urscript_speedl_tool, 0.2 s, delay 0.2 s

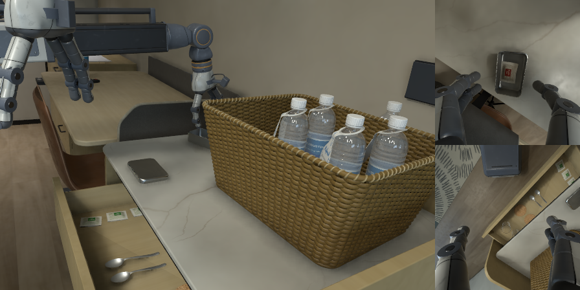R -220 136 460, 0 100 0, 26 0 97, 126, tips 0 -75 146, 12 74 147, -12 74 147. L -3 308 1030, 18 98 10, -50 18 -85, 88, tips 0 52 145, 12 -53 147, -12 -53 146. Camera 1300, 3 36 93, 100 -9 0

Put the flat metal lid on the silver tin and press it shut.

speedl(in_tool([0.000, 0.000, 0.000, 0.00, 0.00, 0.00]), a=5) # right
rq_move(0) # right
set_thumb([0.000, 0.000, 0.000]) # right
set_index([0.000, 0.000, 0.000]) # right
set_middle([0.000, 0.000, 0.000]) # right
speedl(in_tool([-0.034, 0.185, -0.024, 0.01, -0.04, -0.71]), a=5) # left
rq_move(0) # left
set_thumb([0.000, 0.018, -0.007]) # left
set_index([0.000, -0.017, -0.006]) # left
set_middle([0.000, -0.022, -0.006]) # left
